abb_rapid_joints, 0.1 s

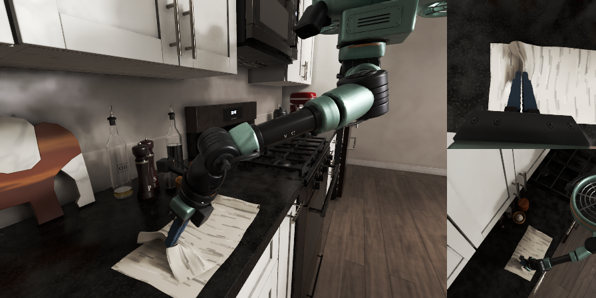R joints -99 80 102 54 67 53 53, 355 525 953, 51 3 -86, 4 -100 -1, 3. Torso joints 679. Camera 46 788 1246, 53 -81 -24, -84 -54 -3
MoveAbsJ [-98.8,80.0,101.5,53.5,66.6,53.4,53.3], vmax, fine, tool0;
g_MoveTo 2.7;
Set_torso [678.7];

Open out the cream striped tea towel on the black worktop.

g_MoveTo 5.2;
